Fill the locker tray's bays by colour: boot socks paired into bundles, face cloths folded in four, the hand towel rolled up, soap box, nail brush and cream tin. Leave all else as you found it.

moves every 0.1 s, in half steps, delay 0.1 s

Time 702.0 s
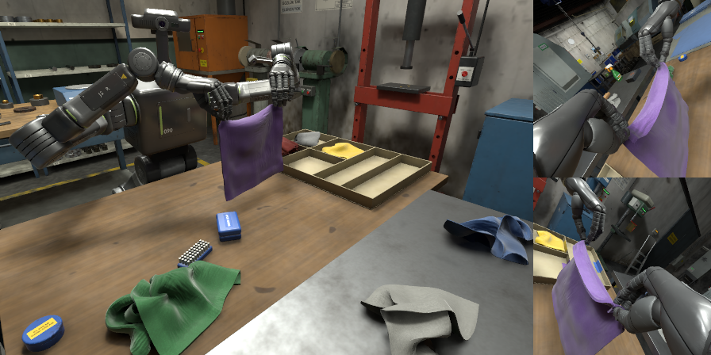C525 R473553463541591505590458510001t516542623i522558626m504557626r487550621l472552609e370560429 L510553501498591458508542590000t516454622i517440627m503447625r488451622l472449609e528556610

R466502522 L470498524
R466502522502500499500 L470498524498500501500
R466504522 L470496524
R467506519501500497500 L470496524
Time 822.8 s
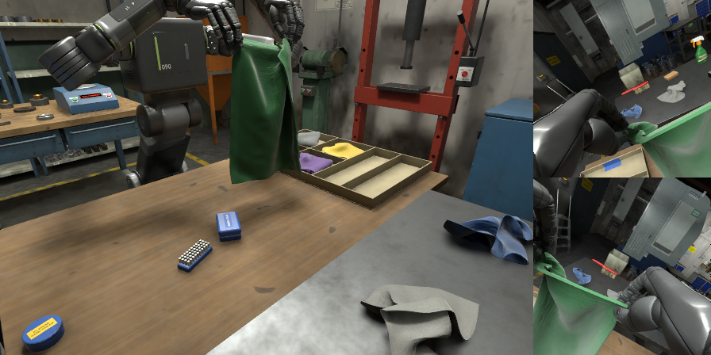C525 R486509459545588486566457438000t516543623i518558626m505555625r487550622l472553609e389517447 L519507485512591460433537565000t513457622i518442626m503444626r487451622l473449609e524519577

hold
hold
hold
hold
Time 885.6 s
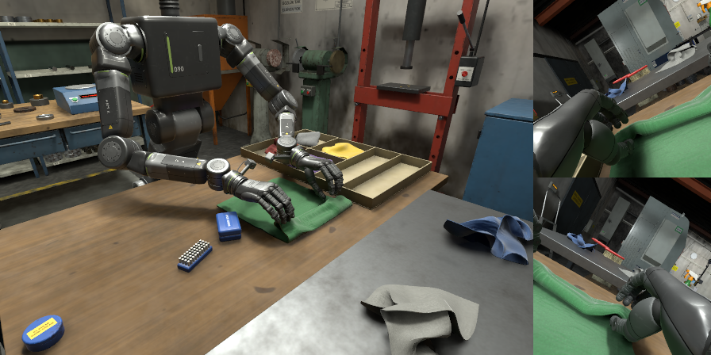C525 R515610427559575468555435448026t515526624i521568625m504568625r487568622l472570609e396581469 L548611459534575443446565553027t515474624i521432625m504432625r487432621l472430609e519569575

R499472503518500520500t500498500i500502500m500502500r500502500l500502500 L498474501519500519500t500503500i500498500m500497500r500498500l500498500
R503470501521500522500t500494500i500506500m500506500r500506500l500506500 L502470496521500522500t500506500i500495500m500495500r500495500l500495500
R505470497522500524500t500498500i500502500m500502500r500502500l500502500 L503470493522500524500t500503500i500498500m500498500r500498500l500498500
R507472496524498525500t500494500i500506500m500506500r500506500l500506500 L501472494522502524500t500506500i500494500m500494500r500494500l500494500
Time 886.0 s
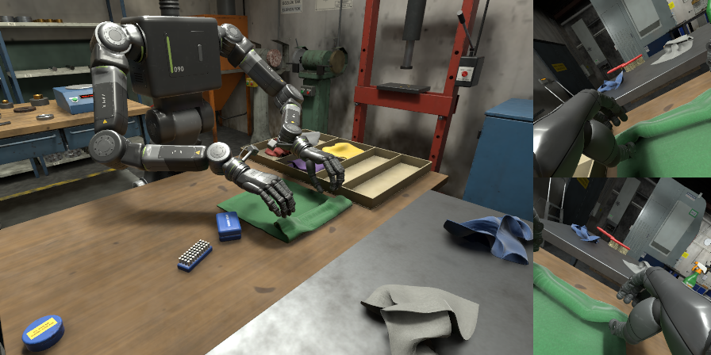C525 R515605427548585478562449440036t515522624i521572626m504573625r487573622l472575609e396575459 L548607459524585453438550560037t514479624i521427625m504427625r487427622l472425609e525564575

R507476496522498524500t500498500i500502500m500502500r500501500l500502500 L504476495522502524500t501502500i500498500m500498500r500498500l500498500
R507482496521500522500t500495500i500505500m500505500r500505500l500505500 L506482494521500522500t501504500i500496500m500495500r500495500l500495500e529452471
R507490493520500520500t500498500i500502500m500501500r500502500l500502500 L508488490520500520500m500498500r500498500l500498500e521456467
R512494492519500519500t500496500i500504500m500503500r500504500l500503500 L508494490519500519500t500503500i500497500m500497500r500497500l501497500e513464465
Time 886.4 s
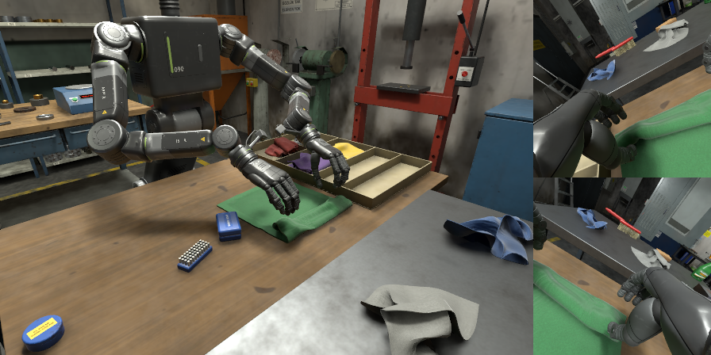C525 R516602426535593491569468435043t515518624i521576626m504576625r487576622l472578610e402566449 L548604458510593465432532566044t515482624i521424625m504424625r487423622l472421610e532554570

R513498491519500519500i500502500r500502500 L508498487518500520500t500502500e508468464
R513500491519500519500t500497500i500502500m500503500r500502500l500502500 L508500487518500520500t500502500i500498500m500498500r500498500l500498500
R512500490518500520500i500502500r500502500l500502500 L510500489519500519500t500502500i500498500m500498500r500498500l500498500
R512500490518500520500t500498500m500502500r500502500l500502500 L509502492519500519500t500502500i500498500m500498500r500498500
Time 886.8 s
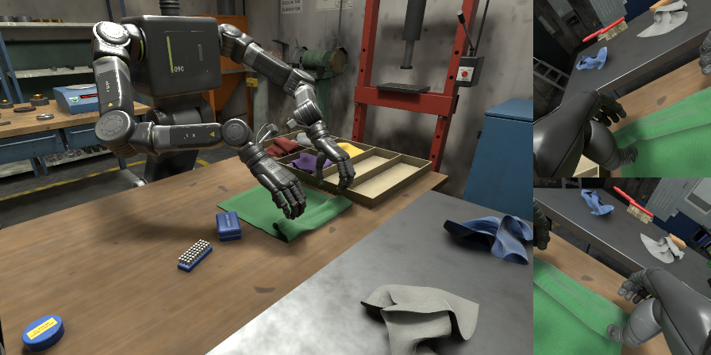C525 R518602425522598504572487432049t515515624i521579626m504579625r487580622l472581610e410560446 L550604456497598478429513569050t515485624i521421625m504421625r487420622l473418610e534547562

R512502492516500518500 L508502490516500518500
R507506493516500518500 L508506490516500518500
R506510494516500518500 L507510493518500517500
R506512494517500515500 L506510494518500517500
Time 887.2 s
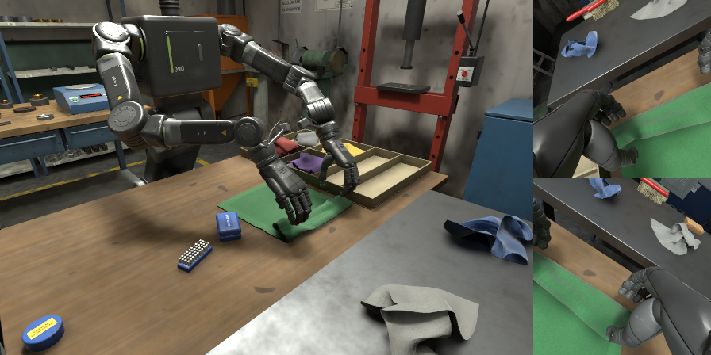C525 R520604423506598518572508432053t514513624i521581626m504581625r487581622l472583610e420555446 L551606455482598493429492570053t515487624i521419625m504419625r487419621l473417610e533543554

R504512495514500515500 L505510497514500515500
R501508497509500511500 L502506499508500509500
hold
hold
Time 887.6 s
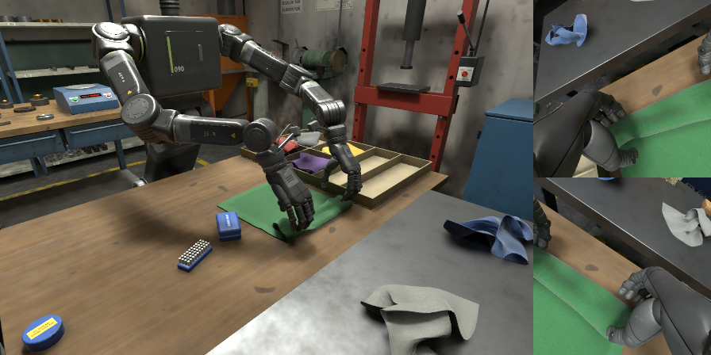C525 R521607422497596527571521433053t514513624i521581626m504581625r487581622l472583610e428550448 L552608454473596502430479569053t515487624i521419625m504419625r487419621l473417609e529541546

hold
R497504502498500497500 L502504496499500498500t500497500i500503500m500503500r500503500l500502500
R498510504494500494500 L506510491498500497500t500495500i500502500m500501500r500506500l500506500
R497512502494500494500 L508514490498500497500t501485498i500507499m500504499
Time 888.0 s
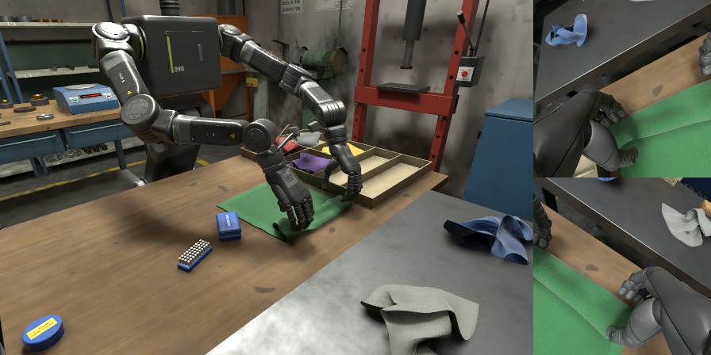C525 R521607422499597526571519433053t514513624i521581626m504581625r487581622l472583610e427551448 L552609453474597501430480569051t515486624i521421625m504420625r487420622l473418610e529541546

R497512502494500494500 L510512493495498496500t500496500i500504500m500504500l500502500
R497512502494500494500 L509510492495500496500t500497500i500504500m500505500r500505500l500504500
R496514505496500493500e489508498 L507510493t499500501i500504501m500504501r500505500
R497512502497500495500 L504512495498500497500m500505500
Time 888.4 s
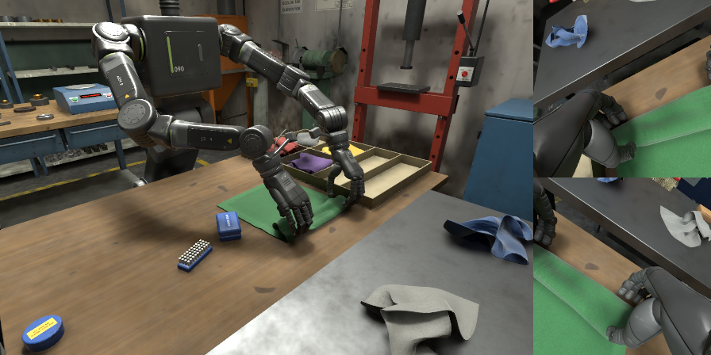C525 R520610422502598522572513432053t514513624i521581626m504581625r487581622l472583610e425554448 L555612451476597499430484569039t515479624i521426625m504425625r487426622l473423610e527542543

R497512502498500497500 L502512499i500501500m500501500r500503500l500504500
R497514502496500498500 L498514501t501491498i500505499m500503499r500504500l500506500
R498514504 L498514501499500498500t500499500i500501500m500502500r501500500l500501500
R499514503498500497500 L498516501t500498500i500502500m500501500r500503500l500504500
